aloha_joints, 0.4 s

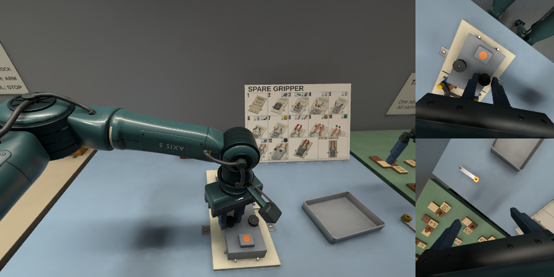R joints 91 77 -77 68 -95 102 -155, 425 -598 132, 0 0 -100, 57 82 0, 110. L joints 100 3 -99 100 -82 80 -66, 346 -71 64, 0 0 -100, -32 95 0, 30. Torso joints 296. Base. Camera 118 -5 444, 84 -5 -54, -6 -100 0
[1.739, 0.054, -1.724, 1.752, -1.430, 1.401, -1.144, 0.27, 1.583, 1.344, -1.346, 1.179, -1.660, 1.787, -2.704, 1.00, 0.296, 0.000, 0.000, 0.000]

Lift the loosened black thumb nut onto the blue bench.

[1.721, 0.057, -1.709, 1.753, -1.446, 1.418, -1.756, 0.27, 1.582, 1.345, -1.347, 1.179, -1.660, 1.785, -2.704, 1.00, 0.296, 0.000, 0.000, 0.000]
